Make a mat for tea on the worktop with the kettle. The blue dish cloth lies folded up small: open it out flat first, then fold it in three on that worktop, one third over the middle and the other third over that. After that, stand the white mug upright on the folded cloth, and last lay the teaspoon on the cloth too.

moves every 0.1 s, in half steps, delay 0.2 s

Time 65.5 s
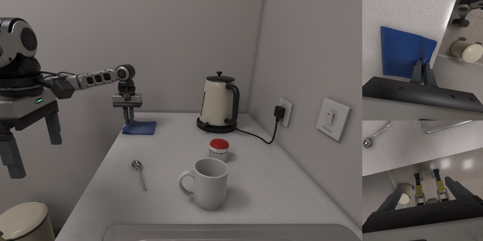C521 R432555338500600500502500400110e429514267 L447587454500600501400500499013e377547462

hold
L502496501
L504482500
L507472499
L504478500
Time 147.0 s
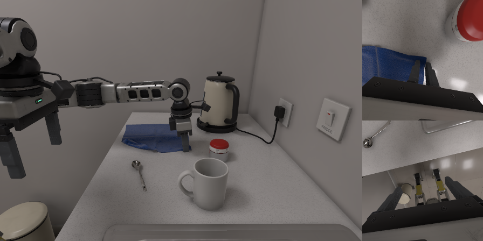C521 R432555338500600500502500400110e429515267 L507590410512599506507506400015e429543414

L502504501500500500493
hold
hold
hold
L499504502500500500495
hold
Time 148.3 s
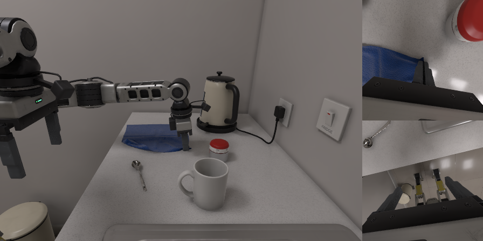C521 R432556338500600500502500400110e429515267 L507590410512599506507506400002e429543414

L500466506
L500474506501500498500
hold
hold
hold
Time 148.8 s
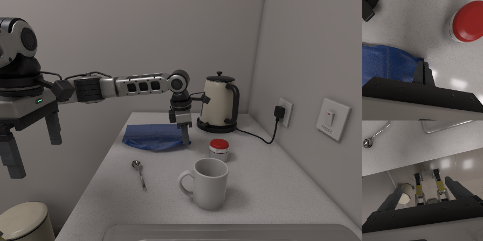C521 R432556338500600500502500400110e429515267 L507583411514599507507506400002e429539416

L500478515493500497500
L498456532485500494500
L495452548482502490500
L496464557485502489500
L497480564486500487500
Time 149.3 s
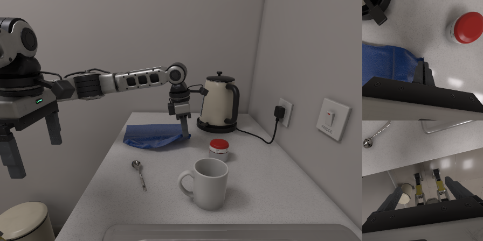C521 R432555338500600500502500400110e429515267 L507576418518598499506497400002e426536421

L497494568486502487500
L496512566486502487500
L496528555486502487500
L497536544488504486500
L498538536490504483500
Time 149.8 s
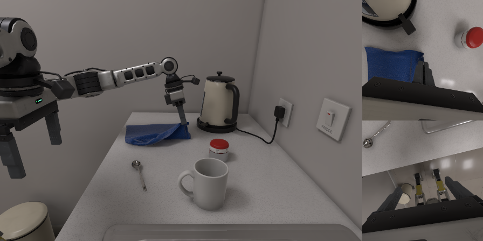C521 R432556338500600500502500400110e429515267 L506576435529595485504483401002e420539432

L498538530489504480500
L498536525490504483500
L500522515
L500506504
L500500500498500499500
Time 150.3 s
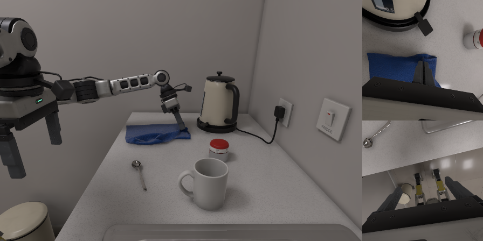C521 R432555338500600500502500400110e429515267 L505585442541588476497475403002e413548441

hold
L500500500500500500500
L502496496502500501500
L503478482506498507500
L508460466511496515500e530462469
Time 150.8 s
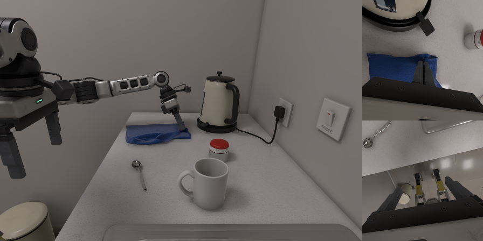C521 R432556338500600500502500400110e429515267 L505585442541588476497475403002e413548441

L510454450516494520500e543452451
L512458442514494519500e542456442
L511474437511496515500
L510488435507498509500
L508500434505500509500
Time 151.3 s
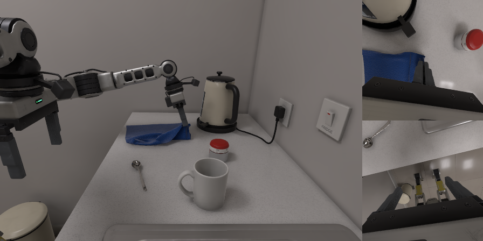C521 R432556338500600500502500400110e429515267 L508575429528595488505486401002e422538429

L507510438503500508500
L506520444501500507500
L505526452
L504530460498500504500
L502534468498500504500
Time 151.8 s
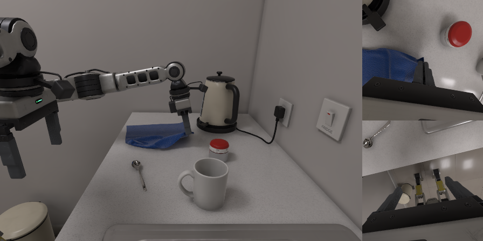C521 R433556338500600500502500400110e429515267 L510578413522597491506489401002e427538420

L501536487
L501532503
L500518506
L499506502
L500500500
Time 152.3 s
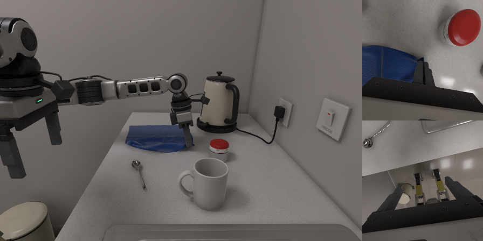C521 R432556338500600500502500400110e429515267 L510586409520597490506489401002e428542419

hold
L500500500500500500512
hold
hold
hold
L500500500500500500514
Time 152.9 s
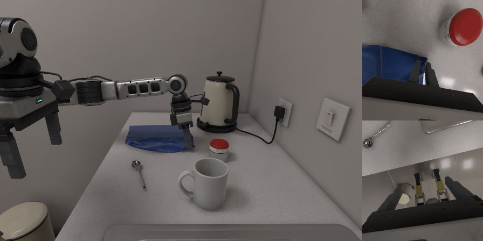C521 R432556338500600500502500400110e429515267 L510586409520597490506489401014e427543419

hold
L501498498
L502496490
L501486481
L500456485502500496500
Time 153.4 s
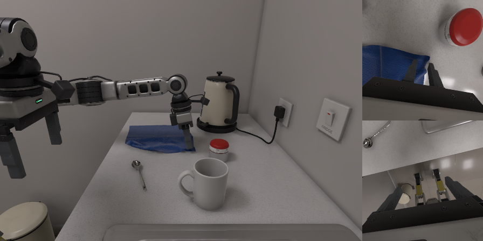C521 R432556338500600500502500400110e429515267 L510586409520597490506489401028e428542419

L495428502
L477436538500500500500
L462464569502500505503e475482548
L452492588502498510500e470492557
L449506591502498512500e469500554
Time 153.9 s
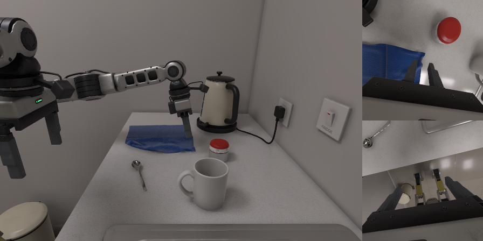C521 R432555338500600500502500400110e429515267 L507574412521597491506489401029e425537424

L448512593502500512500
L448512593502500512500
L449512591502500512500
L449512591502500512503
L449512591503500512500
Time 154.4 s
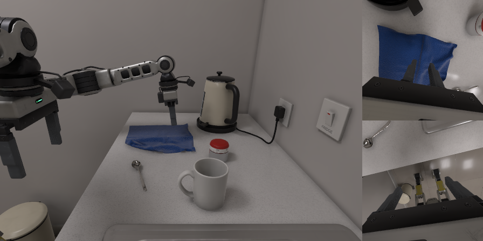C521 R432555338500600500502500400110e429515267 L493575437512599493508492401031e416538437

L449512589503498512500
L459510572502498510500
L470510550501500507500
L484514528
L495520513
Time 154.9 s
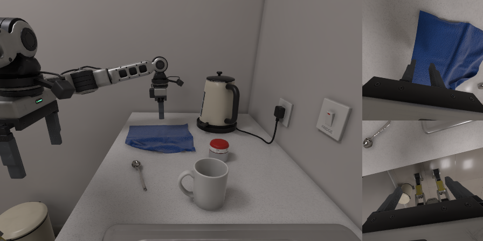C521 R432556338500600500502500400110e429515267 L480578459502600495509494401034e412538442

L498514504
hold
L500500500
hold
L501502498
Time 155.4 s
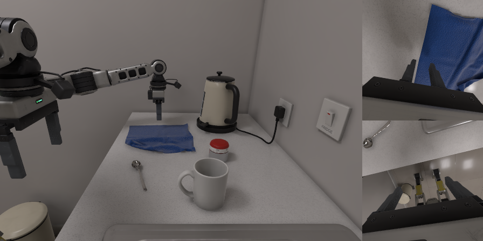C521 R432555338500600500502500400110e429515267 L479581462501600495509495401034e411539443

L501512498
L500522500
L499528502
L500528500
L500528500
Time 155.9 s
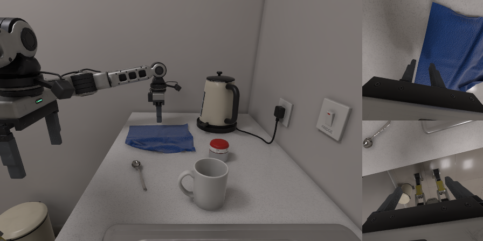C521 R432556338500600500502500400110e429515267 L479585462501600495509495400034e410541444

L502524501
L500516500
hold
hold
L500502500500500500491
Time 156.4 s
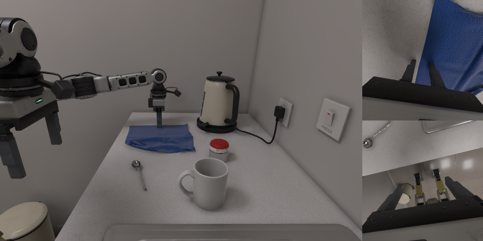C521 R432555338500600500502500400110e429515267 L479590462501600495509495400034e410544444

hold
hold
L500502500499500502492
hold
L500502500500500500500
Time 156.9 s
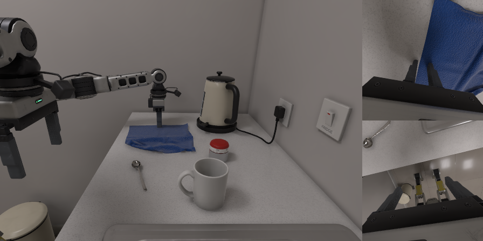C521 R432555338500600500502500400110e429515267 L479590462501600495509495400017e410544444

hold
hold
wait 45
L500502500500500500491
hold
hold
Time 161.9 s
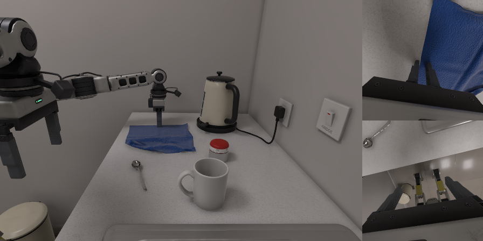C521 R432555338500600500502500400110e429515267 L479590462501600495509495400009e410544444

hold
L500502500500500500495
hold
hold
hold
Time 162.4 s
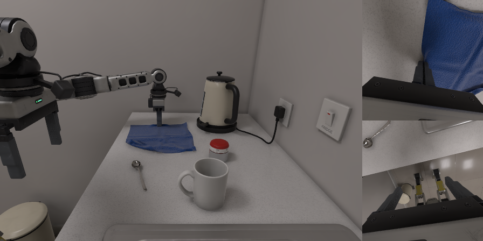C521 R432555338500600500502500400110e429515267 L479590462501600495508495400002e410544444

L500500500
Re500500500 L501488498e500486500
L502474496
L500466494
L500470494
L500482496
hold
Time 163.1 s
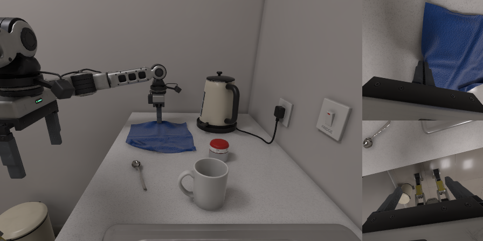C521 R432555338500600500502500400110e429515267 L479584461501600495509495400002e410540444

L500500500
hold
hold
L500476489504500500500
L503454477510500502500
L503448467516500503500
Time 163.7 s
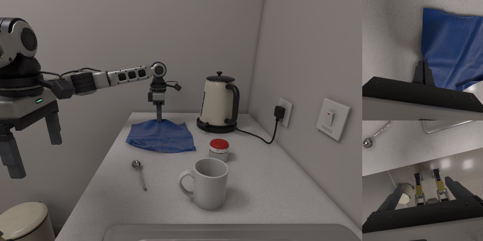C521 R433556338500600500502500400110e429515267 L479581460501600496509496400002e410539444

L503460456523500503500
L504476450530500502500
L504492445533500503500
L504504445535500504500
L505514448533500503500
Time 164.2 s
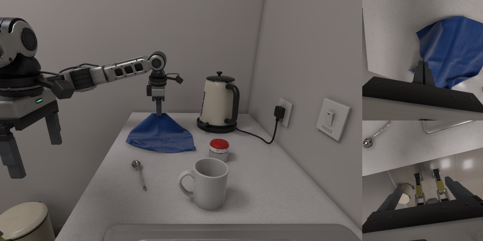C521 R432555338500600500502500400110e429515267 L480572448499598520508520402002e411536442

L505522452530500502500
L504528458527500503500e521504476
L504532465524500504500
L502532468521500502500
L502536475514500502500
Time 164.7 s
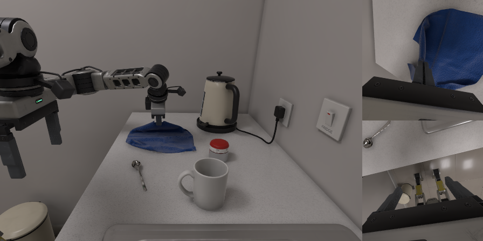C521 R432556338500600500502500400110e429515267 L481578435496588546508547412002e417538436

L501534481513500501500
L500522489
L500508496
hold
hold
